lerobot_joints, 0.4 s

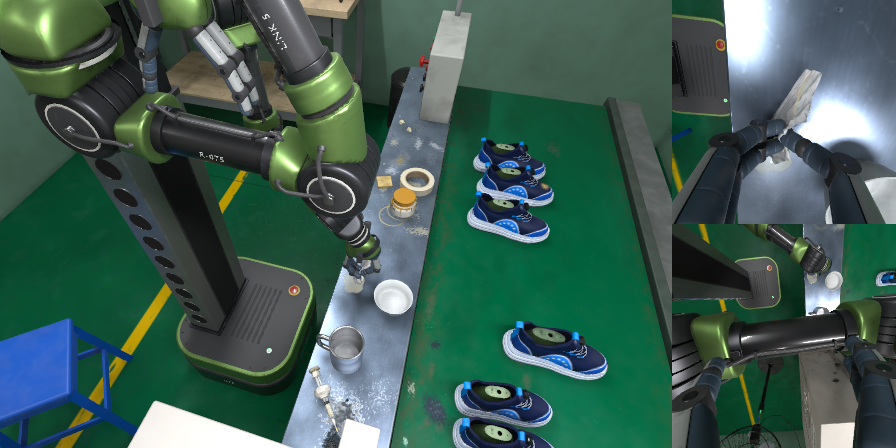R joints -1 77 130 -1 113 0, 262 -218 1399, 0 0 -100, 100 0 0, 126, tips 0 -75 146, 12 74 147, -12 74 147. L joints -38 1 97 -26 -67 -138, 461 -26 764, 1 -1 -100, 100 0 1, 0, tips 0 5 142, 12 -6 144, -12 -6 144. Torso joints 606. Camera 573 -612 1680, -19 61 -77, 96 29 -1
{"right_j1.pos": -1.0, "right_j2.pos": 77.2, "right_j3.pos": 130.2, "right_j4.pos": -0.7, "right_j5.pos": 112.6, "right_j6.pos": 0.5, "right_grip.pos": 100, "right_thumb_x.pos": 0.0, "right_thumb_y.pos": -74.8, "right_thumb_z.pos": 145.6, "right_index_x.pos": 11.5, "right_index_y.pos": 73.6, "right_index_z.pos": 146.7, "right_middle_x.pos": -11.5, "right_middle_y.pos": 73.6, "right_middle_z.pos": 146.7, "left_j1.pos": -38.5, "left_j2.pos": 1.4, "left_j3.pos": 97.1, "left_j4.pos": -25.7, "left_j5.pos": -66.5, "left_j6.pos": -137.9, "left_grip.pos": 0, "left_thumb_x.pos": 0.0, "left_thumb_y.pos": 4.6, "left_thumb_z.pos": 141.6, "left_index_x.pos": 11.5, "left_index_y.pos": -6.4, "left_index_z.pos": 143.8, "left_middle_x.pos": -11.5, "left_middle_y.pos": -6.0, "left_middle_z.pos": 143.9, "t1.pos": 605.7}

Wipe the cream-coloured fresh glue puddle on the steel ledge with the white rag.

{"right_j1.pos": -1.0, "right_j2.pos": 77.2, "right_j3.pos": 130.1, "right_j4.pos": -0.7, "right_j5.pos": 112.7, "right_j6.pos": 0.5, "right_grip.pos": 100, "right_thumb_x.pos": 0.0, "right_thumb_y.pos": -74.8, "right_thumb_z.pos": 145.6, "right_index_x.pos": 11.5, "right_index_y.pos": 73.6, "right_index_z.pos": 146.8, "right_middle_x.pos": -11.5, "right_middle_y.pos": 73.6, "right_middle_z.pos": 146.8, "left_j1.pos": -33.3, "left_j2.pos": -2.9, "left_j3.pos": 100.8, "left_j4.pos": -23.0, "left_j5.pos": -64.3, "left_j6.pos": -143.1, "left_grip.pos": 0, "left_thumb_x.pos": 0.0, "left_thumb_y.pos": -8.0, "left_thumb_z.pos": 135.3, "left_index_x.pos": 11.5, "left_index_y.pos": 4.5, "left_index_z.pos": 138.8, "left_middle_x.pos": -11.5, "left_middle_y.pos": 5.4, "left_middle_z.pos": 139.1, "t1.pos": 605.3}
